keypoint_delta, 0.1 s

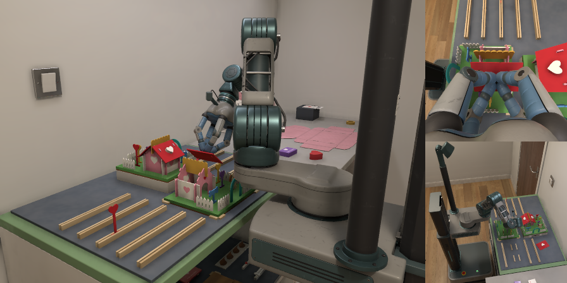R -18 322 1055, -36 78 -51, -28 43 85, 6, tips 0 -11 155, 12 0 156, 0 14 156, -12 0 156. Base. Camera 470, 0 27 96, 100 0 0

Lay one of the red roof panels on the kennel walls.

R497521491499498501502494491t500525482i461500467m500462468r539500467 B500500500
